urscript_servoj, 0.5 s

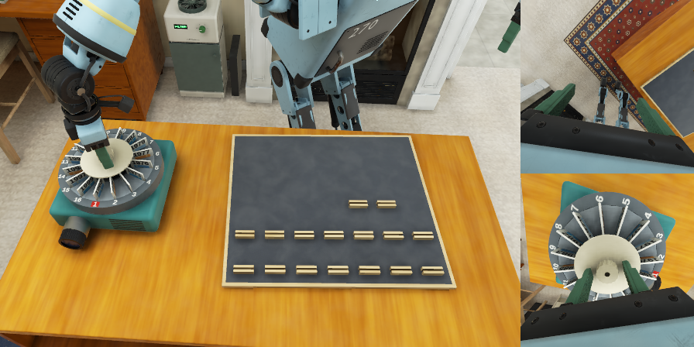R joints 32 131 -87 81 -14 51 20, 70 -778 144, 0 0 -100, 99 -15 0, 54. L joints 125 37 -74 113 108 -107 81, 407 145 284, 0 0 -100, 0 -100 0, 110. Torso joints 436. Base. Camera 736 -804 818, -50 34 -80, 56 83 0
servoj([0.5587, 2.2795, -1.5154, 1.4068, -0.2499, 0.8954, 0.3488]) # right
rq_move(131) # right
servoj([2.1811, 0.6424, -1.2966, 1.9787, 1.8882, -1.8602, 1.4071]) # left
rq_move(0) # left
set_torso([0.436])
set_base([0.000, 0.000, 0.0000])

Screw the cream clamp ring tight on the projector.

servoj([0.5585, 2.2801, -1.5151, 1.4063, -0.2498, 0.8967, 0.3488]) # right
rq_move(148) # right
